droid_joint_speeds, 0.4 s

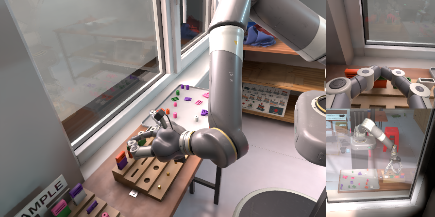R joints -3 50 53 126 82 -106 85, 593 308 111, 94 -5 -33, -6 -100 -1, 0, tips 0 -11 176, 30 114 166, 0 8 178, -30 112 167. Torso joints 731. Camera 271 692 552, 40 -72 -56, -90 -44 -8

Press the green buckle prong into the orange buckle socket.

[-0.01, 0.02, -0.02, -0.01, -0.01, 0.00, 0.01, 1.00, 0.000, 0.000, 0.000, 0.000, 0.000, 0.000, 0.000, 0.000, 0.000, 0.000, 0.000, 0.000, 0.000]
